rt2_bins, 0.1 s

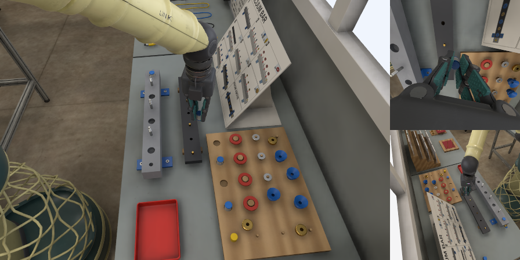R 749 -277 110, 0 0 -100, 71 -70 0, 15. Camera 485 -692 668, 31 52 -80, 84 -54 -3

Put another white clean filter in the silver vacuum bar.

0 121 146 132 129 129 130 255
